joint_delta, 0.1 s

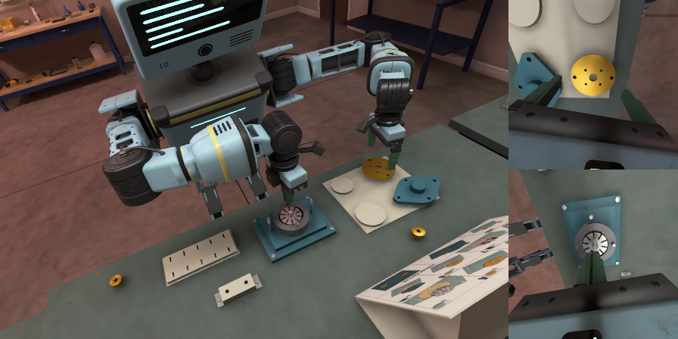R joints 129 1 -90 88 -79 90 -9, 440 77 132, -1 0 -100, 99 10 -1, 2. L joints 137 86 -107 123 92 -91 114, 384 421 78, 0 0 -100, -98 22 0, 110. Torso joints 382. Base. Camera 883 -105 676, -72 18 -67, 37 91 -16

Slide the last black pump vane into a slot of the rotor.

R493468492464491489541498 L500500500500500500500500
